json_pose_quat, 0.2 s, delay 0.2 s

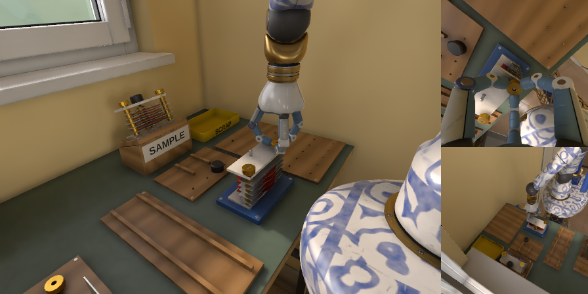R 357 -96 90, 0 1 -100, -99 -12 0, 21, tips 0 -19 132, 16 9 132, -16 9 132. Base. Camera 149 348 365, 56 -67 -49, -78 -62 -5
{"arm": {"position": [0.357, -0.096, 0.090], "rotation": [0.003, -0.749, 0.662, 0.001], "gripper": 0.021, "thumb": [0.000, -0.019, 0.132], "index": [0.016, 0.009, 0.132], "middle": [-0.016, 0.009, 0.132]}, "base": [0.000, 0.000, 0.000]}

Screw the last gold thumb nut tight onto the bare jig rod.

{"arm": {"position": [0.357, -0.097, 0.090], "rotation": [0.000, -0.616, 0.788, 0.002], "gripper": 0.024, "thumb": [0.000, -0.020, 0.132], "index": [0.017, 0.010, 0.132], "middle": [-0.017, 0.009, 0.132]}}
